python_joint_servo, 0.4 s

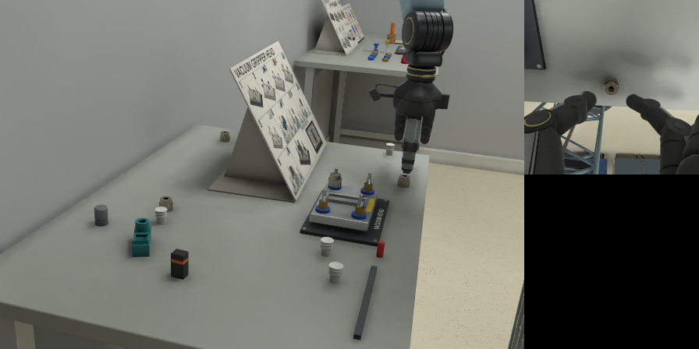R joints 49 86 7 134 11 -41 24, 252 -145 67, 0 0 -100, 15 -99 0, 42, tips 0 -34 176, 30 124 157, 0 31 178, -30 124 157. Torso joints 911. Base. Camera 49 1141 488, 37 -86 -35, -91 -41 5
arm.servo_j([0.856, 1.508, 0.124, 2.343, 0.190, -0.721, 0.427])
arm.gripper.move(0.042)
arm.move_thumb(0.000, -0.034, 0.176)
arm.move_index(0.030, 0.124, 0.157)
arm.move_middle(0.000, 0.031, 0.178)
arm.move_ring(-0.030, 0.124, 0.157)
torso.move(0.911)
base.move(0.000, 0.000, 0.000)

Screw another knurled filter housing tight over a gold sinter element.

arm.servo_j([0.851, 1.540, 0.123, 2.302, 0.190, -0.713, 0.427])
arm.move_index(0.030, 0.125, 0.157)
arm.move_middle(0.000, 0.032, 0.178)
